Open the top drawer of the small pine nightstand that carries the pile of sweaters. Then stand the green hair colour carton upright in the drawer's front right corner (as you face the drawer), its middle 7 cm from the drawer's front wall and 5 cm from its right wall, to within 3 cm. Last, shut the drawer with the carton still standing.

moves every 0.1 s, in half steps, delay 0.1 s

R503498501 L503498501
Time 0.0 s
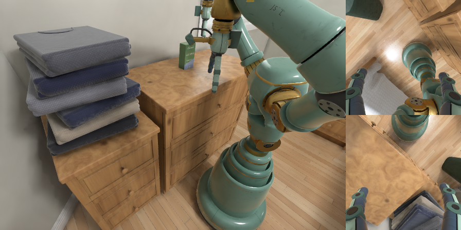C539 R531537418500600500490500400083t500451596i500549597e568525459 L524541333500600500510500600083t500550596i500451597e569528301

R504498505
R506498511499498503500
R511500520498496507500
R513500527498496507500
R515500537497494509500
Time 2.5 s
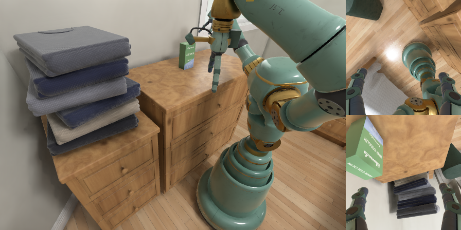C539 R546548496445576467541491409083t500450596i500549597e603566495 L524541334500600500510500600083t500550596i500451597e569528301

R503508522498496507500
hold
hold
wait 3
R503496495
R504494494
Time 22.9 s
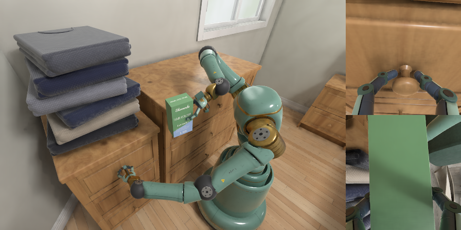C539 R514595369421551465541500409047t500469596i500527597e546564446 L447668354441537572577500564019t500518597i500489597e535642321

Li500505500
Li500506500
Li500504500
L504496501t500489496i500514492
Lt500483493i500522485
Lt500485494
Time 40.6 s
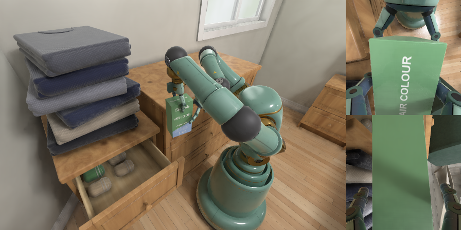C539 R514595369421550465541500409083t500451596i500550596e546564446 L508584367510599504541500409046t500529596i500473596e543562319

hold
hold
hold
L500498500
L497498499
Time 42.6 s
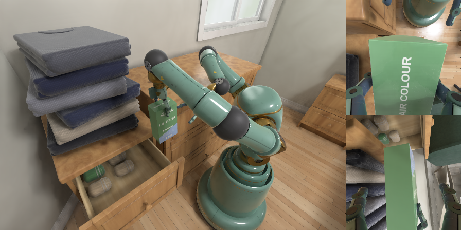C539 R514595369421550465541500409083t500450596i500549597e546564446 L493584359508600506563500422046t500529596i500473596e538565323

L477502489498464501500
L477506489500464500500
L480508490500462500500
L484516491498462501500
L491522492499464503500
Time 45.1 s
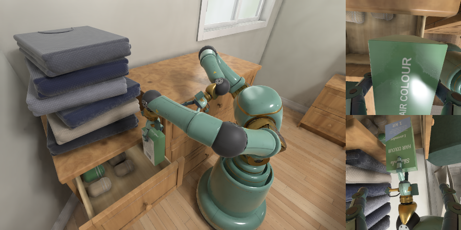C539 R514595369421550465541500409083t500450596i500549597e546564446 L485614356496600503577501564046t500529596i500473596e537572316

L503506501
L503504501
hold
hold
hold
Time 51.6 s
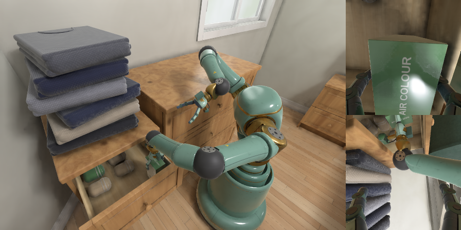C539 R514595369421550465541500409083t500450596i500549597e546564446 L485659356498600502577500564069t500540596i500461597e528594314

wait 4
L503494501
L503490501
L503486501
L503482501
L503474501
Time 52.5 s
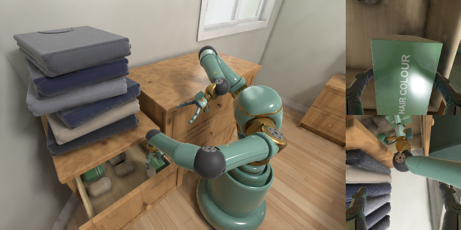C539 R514595369421550465541500409083t500450596i500549597e546564446 L485657356498600502577500564068t500540596i500461597e529593314

L503468501
L503462501
L504458501
L503454497
L500452494501500502500
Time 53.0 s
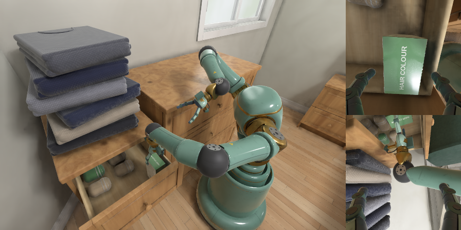C539 R514595369421550465541500409083t500450596i500549597e546564446 L485648356498600502577500564068t500540596i500461597e530590313

L502454487506500504500e513482487
L503456484509500509500
L506458479512500511500
L504462475512500511500
L505464471511500509500
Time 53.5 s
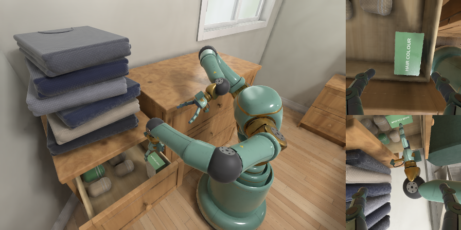C539 R514595369421550465541500409083t500450596i500549597e546564446 L485637352492599509577501564068t500540596i500461597e535585307

L508466466511500509500
L508472461512500511500
L507478458512500511500
L506484456512500511500
L508488453512500511500
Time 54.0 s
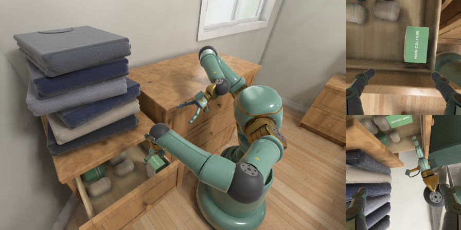C539 R514595369421550465541500409083t500450596i500549597e546564446 L486630342483596520577501564068t500540596i500461597e544587297

L506492449512500511500
L504496448511500509500
L506502449511500509500
L508506449512500511500
L509510451512500511500
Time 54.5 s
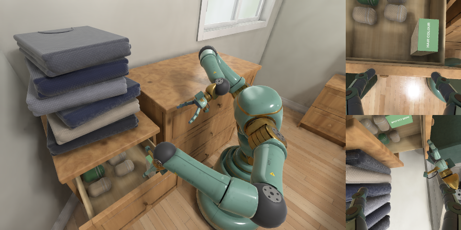C539 R514595369421550465541500409083t500450596i500549597e546564446 L487629328474592531577501564068t500540596i500461597e554593287

L508514455512500511500
L506518456512500511500
L506524456511500509500
L506526460511500509500
L503528465512500511500
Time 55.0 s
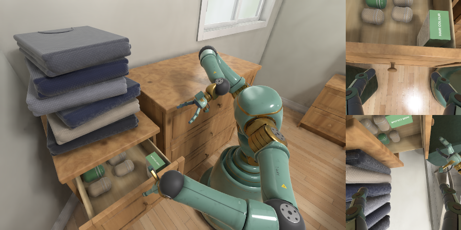C539 R514595369421550465541500409083t500450596i500549597e546564446 L488635316466585541577501564068t500540596i500461597e564600282

L502530468512500511500
L503534472512500511500
L503538476512500511500
L501542478514500510500
L499548485512500511500
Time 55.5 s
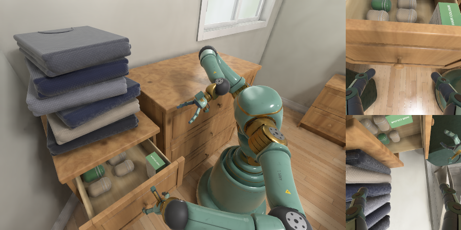C539 R514595369421550465541500409083t500450596i500549597e546564446 L488644308458576550577501564068t500540596i500461597e569605279

L499550490512500511500
L497550497511500509500
L494546502511500509500
L490542508512500511500
L487540513512500511500
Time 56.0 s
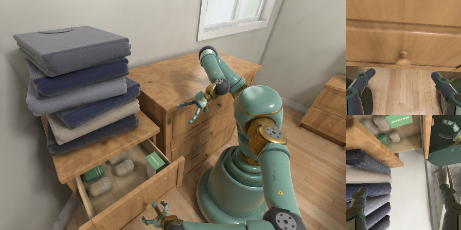C539 R514595369421550465541500409083t500450596i500549597e546564446 L487657306452566558577500564068t500540596i500461597e568607280

L485534518511500509500
L484526522509500509500
L483518525509500509500
L484514522508500506500
L487510519
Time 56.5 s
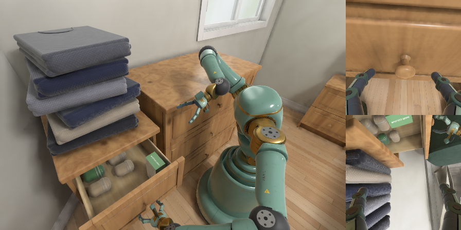C539 R514595369421550465541500409083t500450596i500549597e546564446 L482665311447555564577500564068t500540596i500461597e562611282

L489508518501500502500
L492504515
L496502512
hold
L501498504
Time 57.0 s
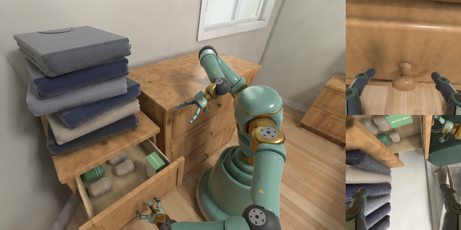C539 R514595369421550465541500409083t500450596i500549597e546564446 L479667315446554565577500564068t500540596i500461597e558613284

hold
hold
Lt500494500i500505500
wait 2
Li500505500
Li500505500
Lt500499500i500505500
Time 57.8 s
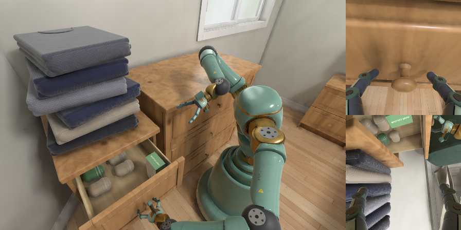C539 R514595369421550465541500409083t500450596i500549597e546564446 L479667315446554565577500564058t500534596i500466597e558614284

Lt500498500i500505500
Lt500497500i500505500
Lt500496500i500505500
Li500505500
Lt500497500i500505500
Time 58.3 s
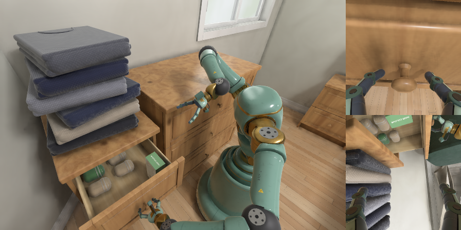C539 R514595369421550465541500409083t500450596i500549597e546564446 L479667315446554565577500564047t500531596i500473597e558614284

Lt500497500i500505500
Lt500496500i500505500
Lt500495500i500505500
Lt500495500i500505500
Lt500495500i500505500
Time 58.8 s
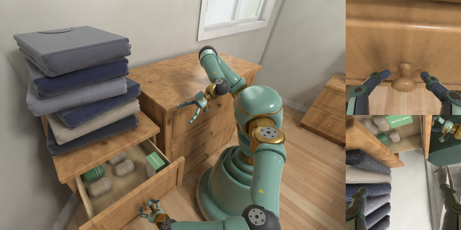C539 R514595369421550465541500409083t500450596i500549597e546564446 L479667315446554565577500564035t500526596i500480597e558614284

Lt500495500i500505500
Lt500495500i500505500
Lt500495500i500505500
Lt500495500i500505500
Lt500495500i500505500
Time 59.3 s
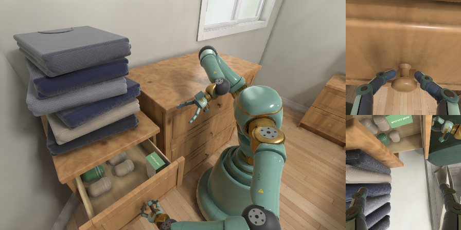C539 R514595369421550465541500409083t500450596i500549597e546564446 L479667315446554565577500564020t500518596i500487597e558614284

Lt500501500i500506500
Lt500494498i500509496
Lt500485494i500520489
Lt500477488i500528479
Lt500476485i500530475
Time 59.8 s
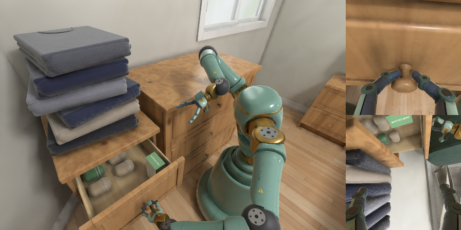C539 R514595369421550465541500409083t500450596i500549597e546564446 L479667315446554565577500564011t500514596i500493596e558614284

Lt500476484i500530472
Lt500475483i500532469
hold
hold
L504500499e501514502
L502500499
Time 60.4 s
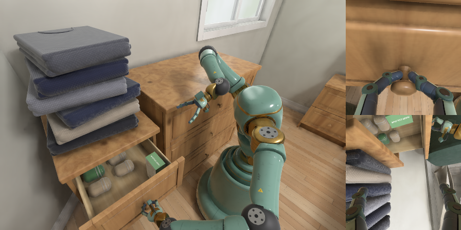C539 R514595369421550465541500409083t500450596i500549597e546564446 L479667316445554564576501564005t500510594i500495595e558614284

L501500502
L497500505
L497500509
L496500512t500479485
L493500517
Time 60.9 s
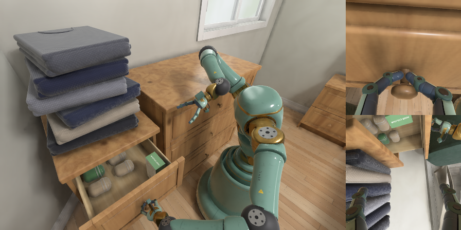C539 R514595368421550465541500409083t500450596i500549597e546564446 L478667316445554564576501565001t500507593i500495594e558615284

L489500523t500480487e484516509
L484500528
L482498529
L480498530
L480498530
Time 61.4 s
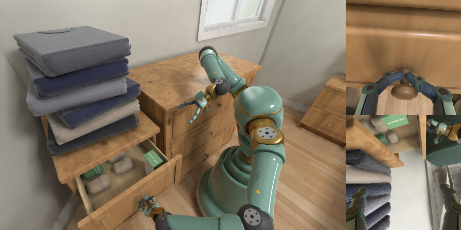C539 R514595369421551465541500409083t500450596i500549597e546564446 L475667320446555564576501564001t500507593i500495594e556617286

R502498499 L482500527e478516516
L482500527e480520517
L482500527
L482500527
R503500503 L480500530
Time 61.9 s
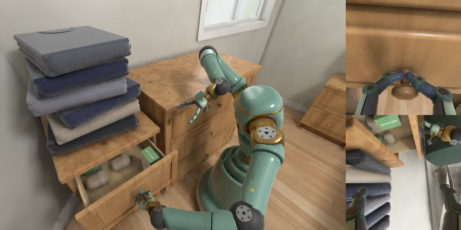C539 R514595368421550465541500409083t500450596i500549597e546564446 L471667325446555564576501564001t500508593i500496594e552619288

L480500530
L480500528e479518520
R501498502 L482500527
L484500527
L482500527
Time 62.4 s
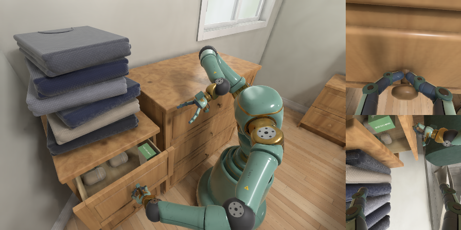C539 R514595369421550465541500409083t500450596i500549597e546564446 L467667330446555564577500564001t500508593i500496594e548621292

L482498527
L482498527
L483498525
L482498523
L484500522
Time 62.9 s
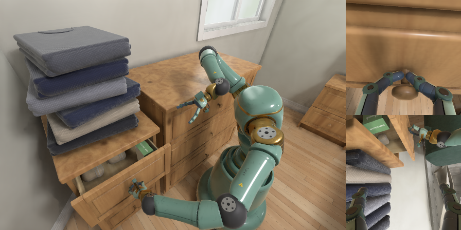C539 R514595369421550465541500409083t500450596i500549597e546564446 L463667335446555564577500564001t500508593i500496594e544622295

L488504521i500528472
L490504520
L491504518
L493504517
L494504515
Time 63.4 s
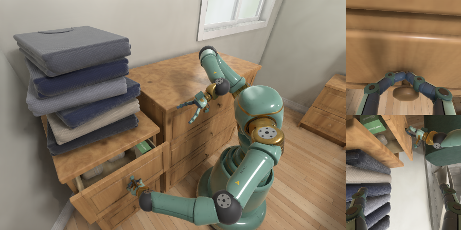C539 R514595369421550465541500409083t500450596i500549597e546564446 L460666337446554564577501564000t500507593i500498593e542622297

hold
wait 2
L497504511
L496504512
L492504515
L491504518
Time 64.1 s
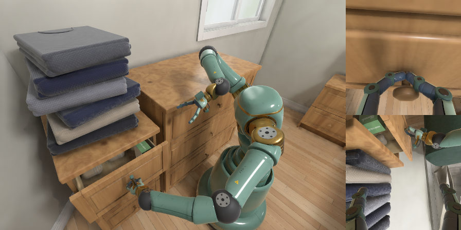C539 R514595369421550465541500409083t500450596i500549597e546564446 L460666338446554564577501564000t500507593i500498593e541622298

L489504518
L488502521
L487502523
L485504526
L484504528
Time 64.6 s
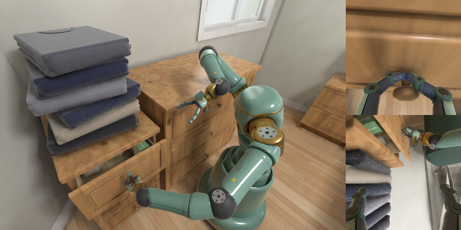C539 R514595369421550465541500409083t500450596i500549597e546564446 L457666341446554565577500564000t500507593i500498593e539623301

L484504528
L484504528
L485504526
L485504526
L486504528
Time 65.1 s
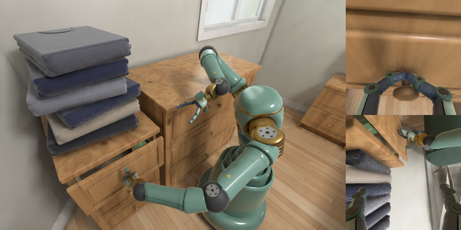C539 R514595369421550465541500409083t500450596i500549597e546564446 L453666346446554564577501564000t500507593i500498593e536623305

L484504528
L485504526
L487504525
L487506523
L487506523
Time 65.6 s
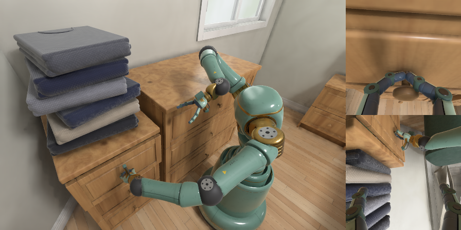C539 R514595369421550465541500409083t500450596i500549597e546564446 L450666350446554564577501564000t500507593i500498593e533624310

L489506523
L490506520
L490504520
L492504520
L492504520
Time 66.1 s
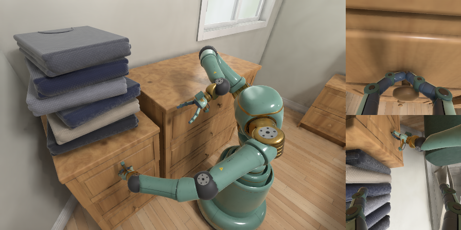C539 R514595369421550465541500409083t500450596i500549597e546564446 L447666353446554565577500564000t500507593i500498593e530625314

L493504517
L495504516
L495504516
hold
L498504513
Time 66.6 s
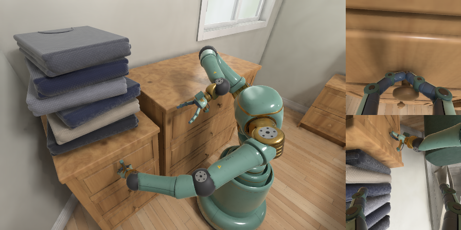C539 R514595369421550465541500409083t500450596i500549597e546564446 L446666355446554565577500564000t500507593i500498593e529625317

L498504513
hold
hold
L503504508t500481487i500527473
L506504504t500491498i500517489
L507504502t500517508i500484507
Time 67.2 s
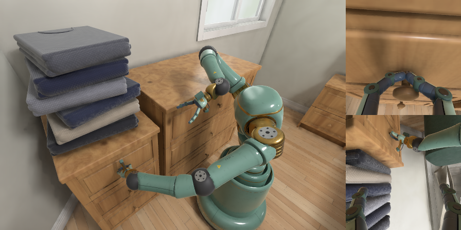C539 R514595369421550465541500409083t500450596i500549597e546564446 L446666355446554565577500564000t500507593i500498593e529625317

L509504501t500539505i500458505
Lt500544502i500453502
Lt500539494i500452492
Lt500517494i500459486
L501496504t500503499i500475487
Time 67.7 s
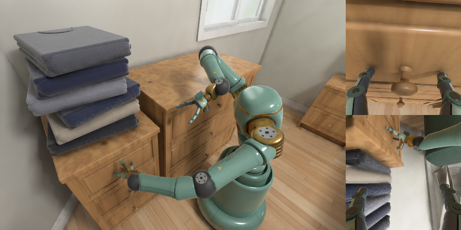C539 R514595369421551465541500409083t500450596i500549597e546564446 L446667355446554564577500564083t500551595i500451597e530625316

Lt500497502i500501500
L504496501i500510506
Li500512507
Li500508504
hold
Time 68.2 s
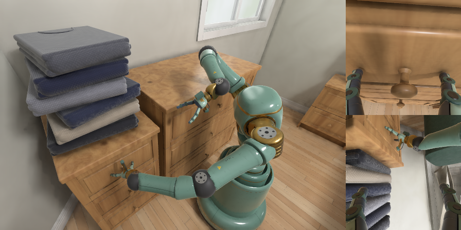C539 R514595369421550465541500409083t500450596i500549597e546563446 L446667355446554565577500564083t500550596i500448595e529625316

L505496496
L510496492
L518494485
L525492479
L530488471
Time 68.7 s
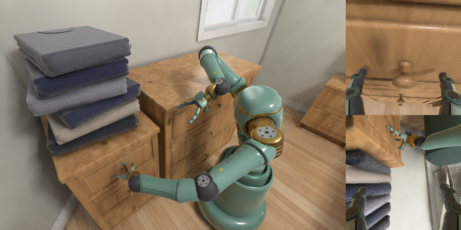C539 R514595369421550465541500409083t500450596i500549597e546563446 L449667352446554565577500564083t500550597i500451597e531625313

L533484466
L535480465
L536476469
L537472471
L535468472
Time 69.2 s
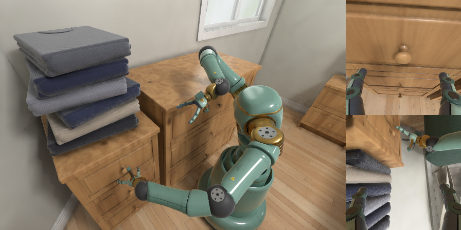C539 R514595369421550465541500409083t500450596i500549597e546564446 L457662343446554565577501564083t500550597i500451597e538621301

L535466472
L537466471
L535464472
L530464475
L525466481
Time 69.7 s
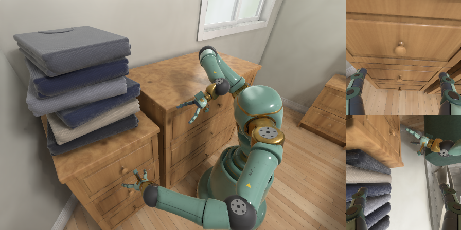C539 R514595369421550465541500409083t500450596i500549597e546564446 L466654335446554564577501564083t500550597i500451597e548616291

L523470486
L518478490
L512484492
L505490496
hold
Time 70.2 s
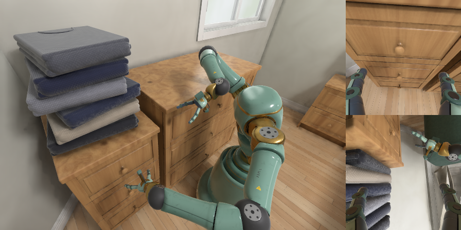C539 R514595369421550465541500409083t500450596i500549597e546564446 L470648332446554564577501564083t500550597i500451597e553612287

hold
L503498501
hold
hold
hold
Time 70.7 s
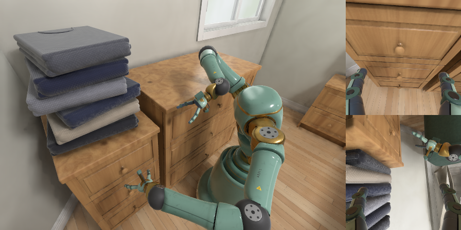C539 R514595369421550465541500409083t500450596i500549597e546564446 L470648332446554565577500564083t500550597i500451597e553612287

hold
hold
hold
hold
hold
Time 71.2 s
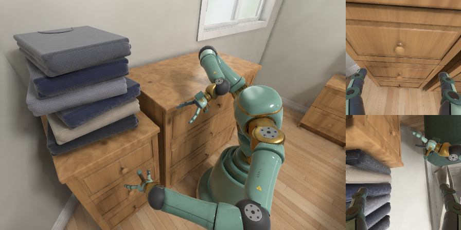C539 R514595369421550465541500409083t500450596i500549597e546564446 L470648332446554565577500564083t500550597i500451597e553612287

done
